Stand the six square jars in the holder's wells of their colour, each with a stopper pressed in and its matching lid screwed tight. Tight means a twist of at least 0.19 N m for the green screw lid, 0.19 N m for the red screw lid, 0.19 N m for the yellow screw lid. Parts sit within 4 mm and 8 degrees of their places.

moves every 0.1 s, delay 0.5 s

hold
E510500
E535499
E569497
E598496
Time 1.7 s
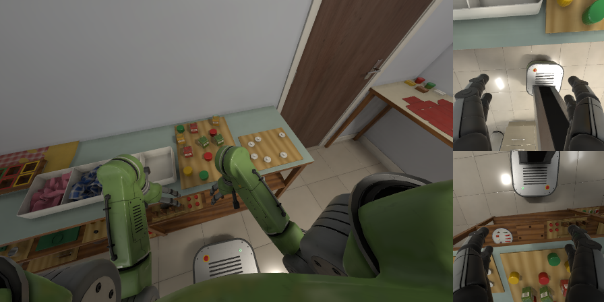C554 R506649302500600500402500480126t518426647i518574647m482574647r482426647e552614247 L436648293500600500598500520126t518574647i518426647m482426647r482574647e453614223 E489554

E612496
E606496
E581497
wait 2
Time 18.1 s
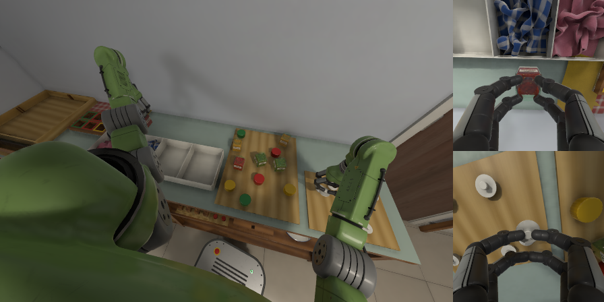C553 R605650313500600500410500543008t518488630i518512631m482506628r482494628e569612249 L392626401500600501402500522018t519517645i518483645m482483645r482517645e427579333 E526553

R501499498 L502498498
L503498498
hold
R501500498
hold
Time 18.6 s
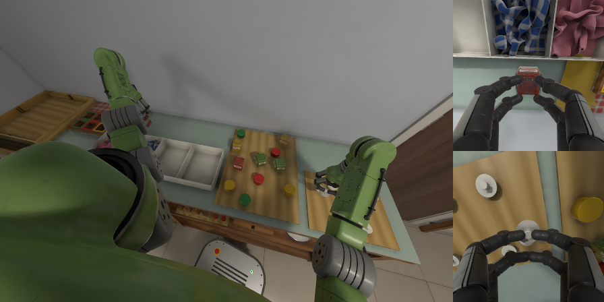C553 R605650313500600500410500543008t518488630i518512631m482506628r482494628e569612249 L392626402499600501403499522018t519517645i518483645m482483645r482517645e427579333 E526553

hold
B499502500
B498508500
B496516500
B493524500
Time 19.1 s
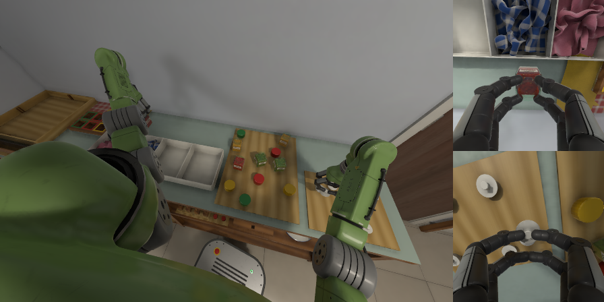C553 R605650313500600500410500543008t518488630i518512631m482506628r482494628e569612249 L393626402499600501403499522018t519517645i518483645m482483645r482517645e427580333 E526553

B490531500
B488537500
B487543500
L500498498 B486549500
B484552500
B483555500
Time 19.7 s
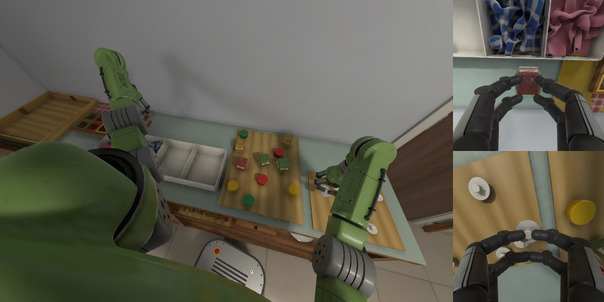C553 R604650313500600500410500543008t518488630i518512631m482506628r482494628e565612249 L392626401499600501403499522018t519517645i518483645m482483645r482517645e423580333 E526553

B483557499
B483559499
B482559500
B482557500
B483554500
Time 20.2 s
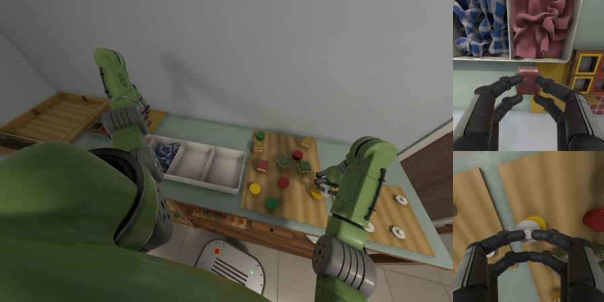C553 R605650313500600500410500543008t518488630i518512631m482506628r482494628e565612249 L392626401499600501402499522018t519517645i518483645m482483645r482517645e423580333 E526553

B485551500
B486548500
B487543500
B489536500
B491529500
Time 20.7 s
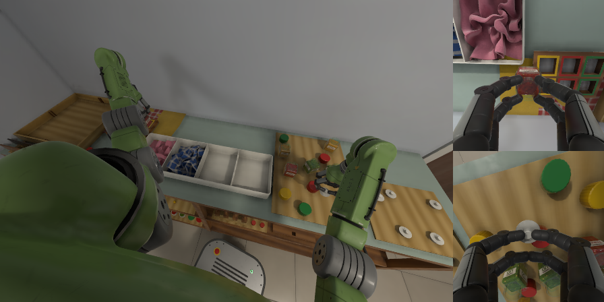C553 R605649313500600500410500543008t518488630i518512631m482506628r482494628e567612249 L393627401500600501402499522018t519517645i518483645m482483645r482517645e425580333 E526553

B493522500
B496514500
B498506500
hold
hold
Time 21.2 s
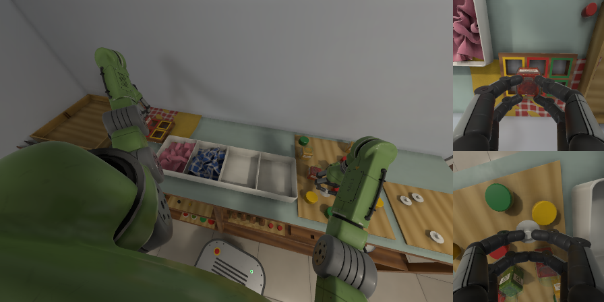C553 R606649312500600500410500543008t518488630i518512631m482506628r482494628e569612248 L393627401500600501403499522018t519517645i518483645m482483645r482517645e427580333 E526553

hold
hold
hold
Li501516493m501516494r501486495
hold
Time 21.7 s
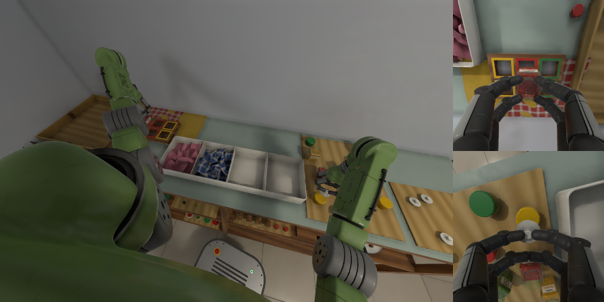C553 R605650312500600500410500543008t518488630i518512631m482506628r482494628e569612248 L393626402499600501403499522018t519517645i518483645m482483645r482517645e428580333 E526553

hold
L503502498
L503507498
L502515499
L502520499
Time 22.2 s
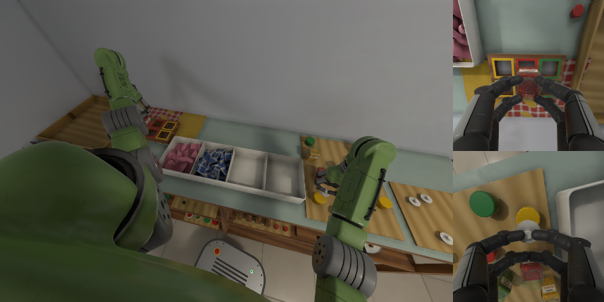C553 R605650313500600500410500543008t518488630i518512631m482506628r482494628e569612249 L393626401500600501402499522018t519517645i518483645m482483645r482517645e427580333 E526553

L502518498
L501511498i501515494m501515494r501485494
L501504498
hold
hold
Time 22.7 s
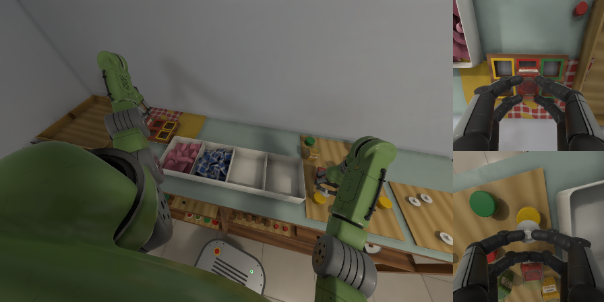C553 R605650313500600500410500543008t518488630i518512631m482506628r482494628e569612249 L393632402499600501403499522017t519517646i518483645m482483645r482517645e427584333 E526553

hold
L501503497500500501500
L501508497499500502500
L501513497
L501514498
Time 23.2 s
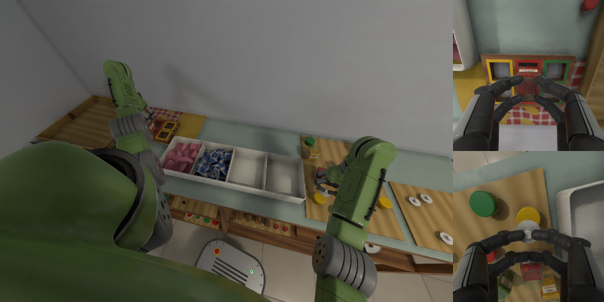C553 R605650313500600500410500543008t518488630i518512631m482506628r482494628e569612249 L394636402499600501403499522018t519517646i518483645m482483645r482517645e428586332 E526553

L501514498
L501510498t499492497i501511496m501511496r501489496
L501504498t500497499i500504499m500504499r500496499
Lt500501500i500499500m500499500r500501500
L501497498t500501500i500499500m500499500r500501500
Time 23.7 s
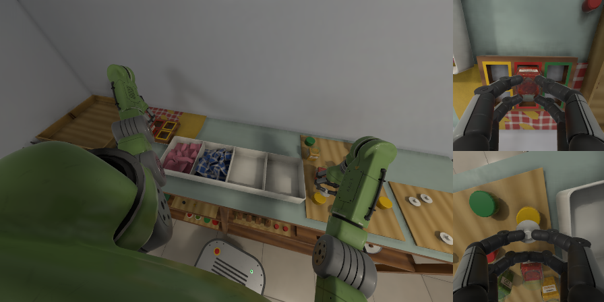C553 R605650313500600500410500543008t518488630i518512631m482506628r482494628e569612249 L394642401498600500403498522018t519517646i518483645m482483645r482517645e428589332 E526553

L501495498t500502500i500498500m500498500r500502500
L502488498t500502500i500498500m500498500r500502500
L507480498t500506500i500494500m500494500r500506500
L525474498t499509500i500491500m500492500r500508500
L543474499500501500500i500493501
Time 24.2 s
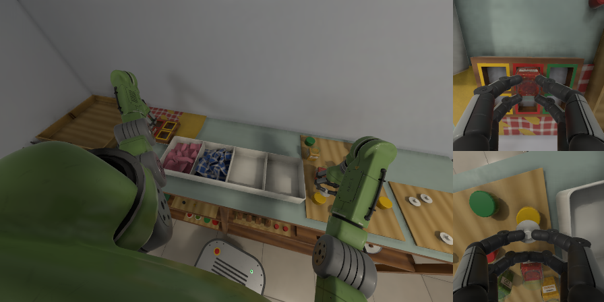C553 R605650313500600500410500543008t518488630i518512631m482506628r482494628e569612249 L394645401498600500403498522021t519518646i518481646m482481646r482519646e429591332 E526553

L556482499500502500500m500495501
L563492499500502500500i500498501r500502501
L565498500500502500500i500499500
Re500501501 L564500500e532504497
L564500499499502499500t500500501
